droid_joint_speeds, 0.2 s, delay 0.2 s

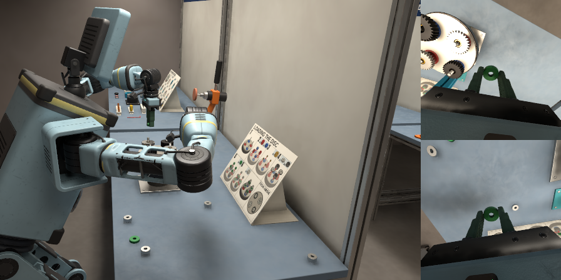R joints 120 57 -80 119 -83 100 -99, 436 -263 189, 0 0 -100, 32 95 0, 32. L joints 132 43 -88 102 -77 99 -129, 495 205 243, 0 0 -100, 17 99 0, 32. Torso joints 395. Base. Camera -208 -1250 719, 55 77 -32, 82 -56 6

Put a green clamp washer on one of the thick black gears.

[0.35, -0.36, -0.09, -0.12, 0.25, 0.03, 0.29, 1.00, 0.13, -0.51, -0.14, -0.35, 0.09, -0.11, 0.01, 1.00, -0.019, 0.000, 0.000, 0.00]
